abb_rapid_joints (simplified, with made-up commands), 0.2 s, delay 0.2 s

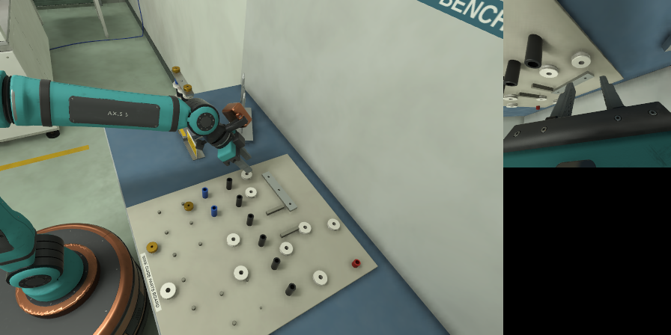R joints 18 -2 110 -21 37 33, 707 -255 72, 50 -38 -78, 61 79 0, 44. Base. Camera 304 -654 701, 48 45 -75, 76 -64 10
MoveAbsJ [17.7,-2.1,110.1,-20.6,36.6,32.8], v10, fine, tool0;
g_MoveTo 43.7;
Set_base [0.0,0.0,0.0];

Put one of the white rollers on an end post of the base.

MoveAbsJ [18.0,-2.2,110.8,-21.3,35.7,33.1], v20, fine, tool0;
g_MoveTo 46.7;
Set_base [-0.1,-0.2,0.0];
